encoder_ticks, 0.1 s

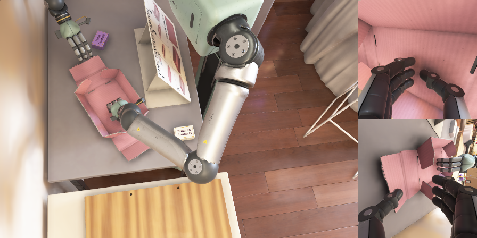R joints 53 64 -75 91 -56 34 18, 451 -228 90, -11 78 -61, -8 61 79, 53, tips 0 -36 145, 23 35 147, 0 35 147, -23 35 147. L joints 58 44 -91 111 -44 -17 58, 418 40 24, 8 -50 -86, -11 85 -51, 7, tips 0 13 144, 23 -13 147, 0 -12 146, -23 -13 146. Torso joints 814. Base. Camera 534 605 1285, -24 -31 -92, -89 45 8
2645,2772,1193,3085,1406,2437,2248,53,0,-36,145,23,35,147,0,35,147,-23,35,147,2703,2551,1007,3315,1545,1852,2712,7,0,13,144,23,-13,147,0,-12,146,-23,-13,146,814,0,0,2048

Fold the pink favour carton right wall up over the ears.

2641,2741,1171,2990,1397,2501,2180,64,0,-43,145,23,41,147,0,42,147,-23,41,147,2698,2551,1003,3307,1547,1851,2705,32,0,37,149,23,-13,146,0,-13,147,-23,-13,146,813,0,0,2048
